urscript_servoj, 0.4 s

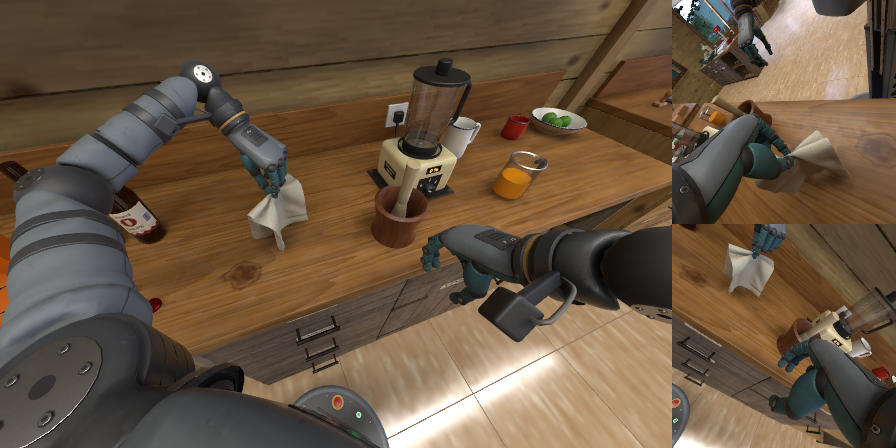R joints 91 51 -73 137 -101 74 -137, 345 -50 163, 0 0 -100, 71 70 0, 44, tips 15 17 124, 24 76 126, 6 76 125, -10 40 66, -21 39 60. L joints 87 71 -72 78 123 -98 -76, 402 324 160, 0 0 -100, 0 100 0, 0, tips 15 -40 125, 16 -55 126, 7 -45 63, -10 -43 56, -22 -42 51. Torso joints 731. Camera 125 35 489, 59 28 -76, 43 -90 0
servoj([1.5896, 0.8915, -1.2672, 2.3824, -1.7679, 1.2919, -2.3896]) # right
rq_move(138) # right
set_thumb([0.015, 0.017, 0.124]) # right
set_index([0.024, 0.076, 0.126]) # right
set_middle([0.006, 0.076, 0.125]) # right
set_ring([-0.010, 0.040, 0.066]) # right
set_little([-0.021, 0.039, 0.060]) # right
servoj([1.5242, 1.2382, -1.2598, 1.3595, 2.1469, -1.7116, -1.3296]) # left
rq_move(255) # left
set_thumb([0.015, -0.040, 0.125]) # left
set_index([0.016, -0.055, 0.126]) # left
set_middle([0.007, -0.045, 0.063]) # left
set_ring([-0.010, -0.043, 0.056]) # left
set_little([-0.022, -0.042, 0.051]) # left
set_torso([0.731])

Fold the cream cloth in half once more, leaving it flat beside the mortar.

set_ring([-0.010, 0.040, 0.065]) # right
servoj([1.5248, 1.2372, -1.2579, 1.3391, 2.1441, -1.7241, -1.3448]) # left
set_thumb([0.016, -0.055, 0.120]) # left
set_index([0.019, -0.040, 0.120]) # left
set_little([-0.021, -0.042, 0.051]) # left
